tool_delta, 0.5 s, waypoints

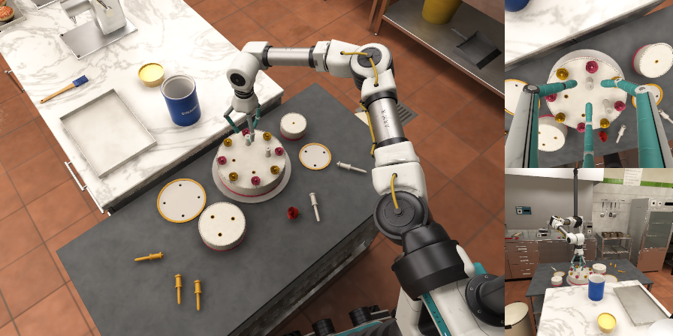R -54 1104 805, 0 100 -1, 98 0 -20, 54, tips 0 -34 199, 29 17 199, -29 17 199. Base. Camera 1258, -3 86 51, 100 3 0

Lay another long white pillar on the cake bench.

R503499511501501500496t500503500i498498500m502499500 B500500500
